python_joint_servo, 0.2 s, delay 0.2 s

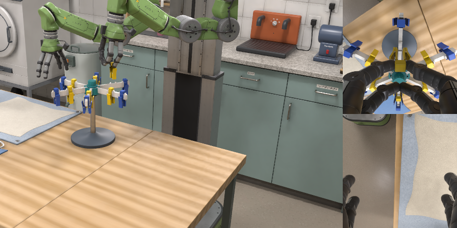R joints 46 -20 67 68 117 152 67, 346 -473 164, 0 0 -100, 100 7 0, 126, tips 18 -74 147, 18 74 147, -18 74 147, -18 -74 147. L joints -37 -4 83 44 60 -149 -23, 469 -84 297, 15 -8 -98, 50 87 1, 10, tips 18 13 146, 18 -13 146, -18 -6 144, -18 6 144. Torso joints 847. Base. Camera 1740 828 741, -83 -42 -38, -47 88 5
right.servo_j([0.806, -0.357, 1.168, 1.179, 2.042, 2.646, 1.163])
right.gripper.move(0.126)
right.move_thumb(0.018, -0.074, 0.147)
right.move_index(0.018, 0.074, 0.147)
right.move_middle(-0.018, 0.074, 0.147)
right.move_ring(-0.018, -0.074, 0.147)
left.servo_j([-0.639, -0.072, 1.453, 0.772, 1.043, -2.609, -0.396])
left.gripper.move(0.010)
left.move_thumb(0.018, 0.013, 0.146)
left.move_index(0.018, -0.013, 0.146)
left.move_middle(-0.018, -0.006, 0.144)
left.move_ring(-0.018, 0.006, 0.144)
torso.move(0.847)
base.move(0.000, 0.000, 0.000)

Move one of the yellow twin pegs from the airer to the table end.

right.servo_j([0.805, -0.357, 1.168, 1.179, 2.042, 2.646, 1.164])
left.servo_j([-0.548, -0.021, 1.404, 0.793, 1.009, -2.565, -0.448])
left.gripper.move(0.000)
left.move_thumb(0.018, 0.006, 0.144)
left.move_index(0.018, -0.002, 0.142)
left.move_middle(-0.018, -0.002, 0.142)
left.move_ring(-0.018, 0.002, 0.142)
